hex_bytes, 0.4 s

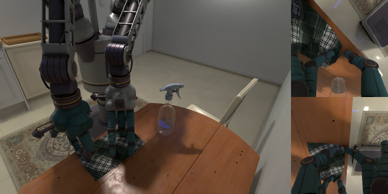R -244 534 443, -1 100 1, -76 -1 65, 38, tips 0 -34 232, 37 156 213, 0 32 234, -37 156 214. L -95 536 582, 0 100 0, -9 0 100, 36, tips 0 33 231, 37 -158 212, 0 -31 234, -37 -159 211. Camera 1354, 1 53 85, 100 -2 0

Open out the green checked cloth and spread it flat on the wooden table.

802861806800800800C7780082380B80080C7EE8007DA80D8008008007F6842803800800800B8480083C8088008008008007DC8068007F57F2
